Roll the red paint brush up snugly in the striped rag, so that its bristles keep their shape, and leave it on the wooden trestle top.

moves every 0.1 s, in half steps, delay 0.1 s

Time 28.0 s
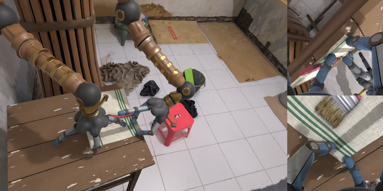C551 R473699349500600500538500407039t500489679i641500660m500547679r352500655e390607408 L519700367429564471537499407038t500546678i650500653m500489678r352500655e499606447

R498504502
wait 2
Rt500504498m500494501
Rt500504499
Rm500494501
Rt500501500m500493501
Rm500492500
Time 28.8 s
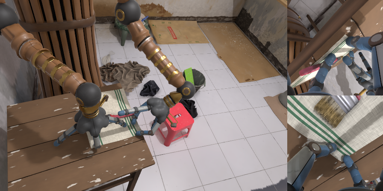C551 R474699349501600499538499407029t500492678i641500660m500541679r352500655e390607408 L519700367429564471537499407038t500546678i650500653m500489678r352500655e499606447

Rm500492499
Rm500491499
Rm500491498
Rm500491498
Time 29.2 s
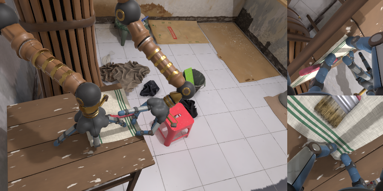C551 R473699349501600500538499407018t500493678i641500660m500530678r352500655e390607408 L519700367429564471537499407038t500546678i650500653m500489678r352500655e499606447

R498502502m500491498
Rm500491497
Rm500491497
Rm500491496 Lt500491501m500506499
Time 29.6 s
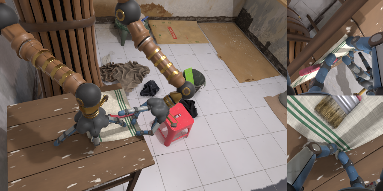C551 R473699349500600500538500408007t500493677i641500660m500519675r352500655e390607408 L519700367429564471537499407038t500546678i650500653m500489678r352500655e499606447

Rm500491496 Lt500493503
Rm500491496 Lm500506499
Rm500491496
Rm500491496 Lm500499500
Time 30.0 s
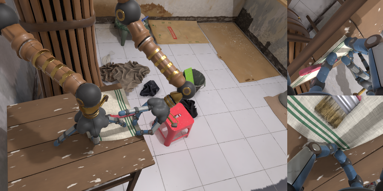C551 R473699349500600500538500408000t500493677i641500660m500511672r352500655e390607408 L520699366429564470538499407028t500542682i650500653m500494677r352500655e499606447

Rm500491495 L493508507504500501500
Rm500490495
Rm500490494
Rm500490494
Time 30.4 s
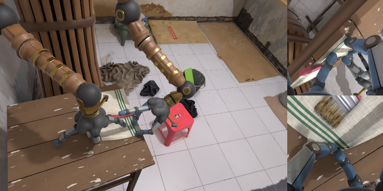C551 R474699349500600500538500407000t500491678i641500660m500509672r352500655e390607408 L520699366429564469538498408029t500542682i650500653m500493677r352500655e499606447

Rm500489493
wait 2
L493506507t500487497i496500504m500502502r502500502
R497500504m500489493 L493504507
R497496504 Lt500488497m500504503
R495494505 Lt500492499m500505501
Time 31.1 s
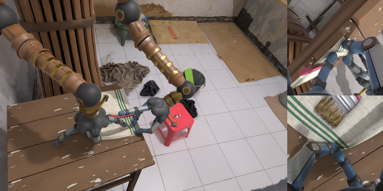C551 R473699349500600500538500407000t500490679i641500660m500506671r352500655e390607408 L520700367429564470538499408016t500531679i647500657m499495680r353500657e498606448

R495492503m500489493 Lt500494499
R498492502 Lt500494499
R498492502m500489493 Lt500494499
R498490502 Lt500495500
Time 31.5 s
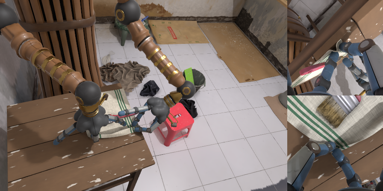C551 R473697350500600500538500408000t500488680i641500660m500504670r352500655e389607409 L519700367429564471538499407007t500525679i646500657m499498680r354500657e498606447

R498490500m500489493 L495502503t500495500
R498492500m500489492 Lt500495500
R498494502 Lt500494500
R498496502m500489491 Lt500494500m501498501
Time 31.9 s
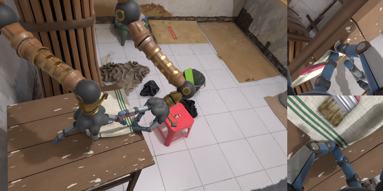C551 R473696350500600500538500408000t500487680i641500660m500502670r352500655e389607409 L520700367429564471538500407001t500519679i646500657m499498680r354500657e498606447

Lt500493500
Lt500493499
Lt500492499m501500500
Lt500491498
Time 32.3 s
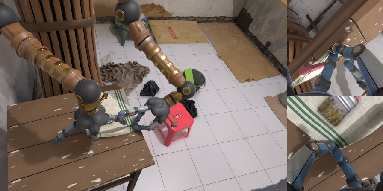C551 R473696350500600500538500408000t500487681i641500660m501502669r352500655e389607409 L520699367429564470538499408000t500515681i646500657m499495681r354500657e498606447

Lt500491498
Lt500492495i499500501m501510495r501500501
Lt500483489i496500503m501525485r506500505
Lt500474483i492500506m501539474r507500506
